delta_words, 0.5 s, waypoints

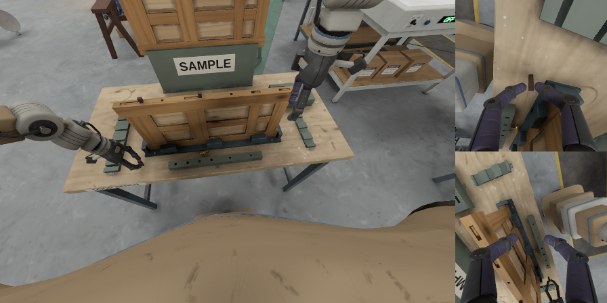R 172 297 295, 0 100 0, -24 0 -97, 45, tips 0 -31 146, 0 30 146. L -364 566 263, 23 97 11, -45 0 89, 13, tips 0 14 146, 0 -16 146. Base. Camera 609, 0 88 48, 100 0 0

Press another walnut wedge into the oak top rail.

R right 0 open 1t500499500i500501500 L right 0 close 13t500487495i500517493 B500500500
